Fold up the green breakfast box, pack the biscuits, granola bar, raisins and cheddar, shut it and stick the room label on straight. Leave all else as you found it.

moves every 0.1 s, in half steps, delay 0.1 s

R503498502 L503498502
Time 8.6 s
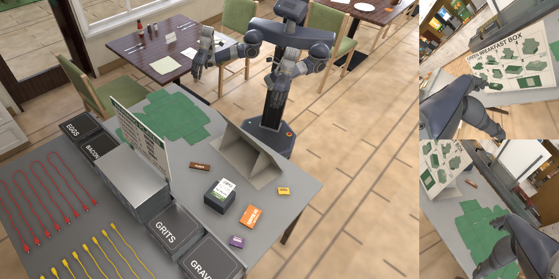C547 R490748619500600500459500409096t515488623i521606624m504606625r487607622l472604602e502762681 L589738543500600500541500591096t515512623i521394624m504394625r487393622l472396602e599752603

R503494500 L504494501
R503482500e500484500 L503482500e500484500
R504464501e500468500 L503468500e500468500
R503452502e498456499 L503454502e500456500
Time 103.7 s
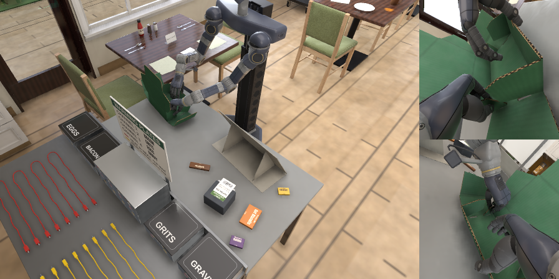C547 R450795620496599487473487405075t517501624i521591625m504591625r488592622l473593608e479781718 L443801583461590480575519436000t511460623i517450625m507454562r490457555l478458551e532778626

R469492478t497503500 L506528499489502514500
R480496484 L508530499483500522500
R489498491t497504500 L508530499480500525500e563528511
R494500495t497505500 L508530499480500525500e561524507
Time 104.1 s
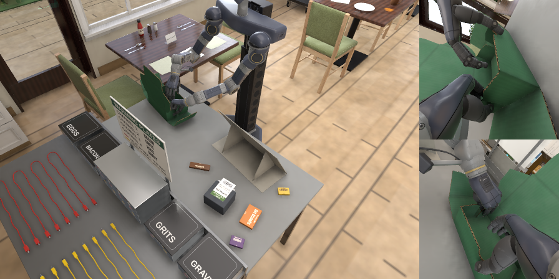C547 R443793616496599487473487405076t516500624i521591625m504591625r488592622l473593608e470777715 L443802584449581472572522434000t511459623i517449625m507454562r490457555l478458551e543782628

Rt497506500 L507528498480500525500
Rt497507500 L507528498484502520500
L507526498488502516500
Rt498507500 L505526497491500508500
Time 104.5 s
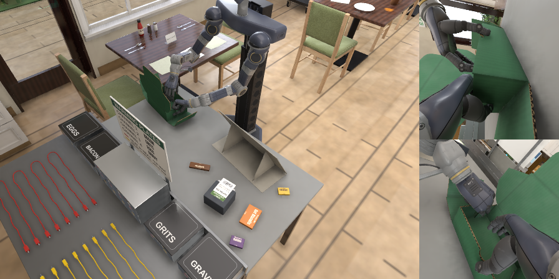C547 R443793615496599487473486405075t515500624i521591625m504591625r488592622l473593608e470777715 L444802584436568463568527431000t510459623i517449625m507455563r490457555l478458551e551786628

L504526498495500503500
Rt498508501 L504524498
hold
Rt499508501
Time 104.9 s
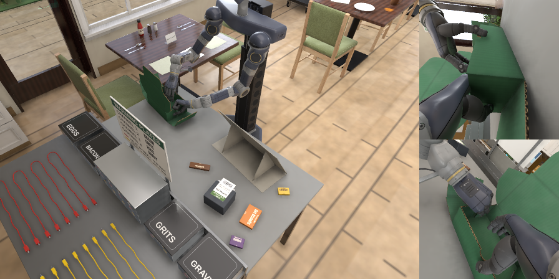C547 R443793615496599487473486405074t514501624i521591625m504591625r488592622l473593608e470777715 L444802583433563461566528431000t511459623i517450625m506454563r490457555l478458551e554786627

R501498498
R501482511499496502500
R500462528499490502500t500505500i500496500m500497500r500498500l500495501
R486446550498480503500t500499500i500488500m500489500r500489500l500486501
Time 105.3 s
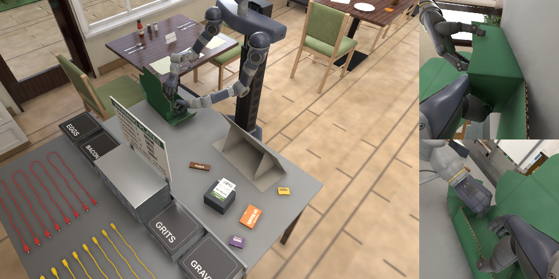C547 R443790617496599486474486404070t515505625i521591625m504591625r488592622l473593608e470777716 L444802583433563462566528431000t511459623i517450625m506454563r490457555l478458551e554786627

R466440565496468505500t500496500i500487500m500488500r500488500l500486501
R447446570493458505500i500488500m500488500r500488500l500495500
R432456566492452507500i500495500m500495500r500495500l500497500
R425460563491450508500t500498500i500497500m500495500r500495500e456450529
